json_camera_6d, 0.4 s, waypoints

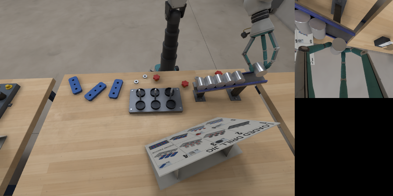R 547 -145 616, 27 95 17, 93 -21 -31, 26, tips 0 -52 199, 3 0 199, -3 0 199. Base. Camera 679, -3 -54 -84
{"arm": {"position": [0.547, -0.145, 0.616], "rotation": [0.255, -0.245, 0.935, 0.928, -0.211, -0.308], "gripper": 0.026, "thumb": [0.000, -0.052, 0.199], "index": [0.003, 0.000, 0.199], "middle": [-0.003, 0.000, 0.199]}, "base": [0.000, 0.000, 0.000]}

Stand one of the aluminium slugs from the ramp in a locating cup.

{"arm": {"position": [0.541, -0.156, 0.598], "rotation": [0.253, -0.243, 0.936, 0.929, -0.209, -0.305], "gripper": 0.053, "thumb": [0.000, -0.023, 0.195], "index": [-0.034, -0.019, 0.177], "middle": [0.032, -0.019, 0.178]}, "base": [0.000, 0.000, -0.001]}
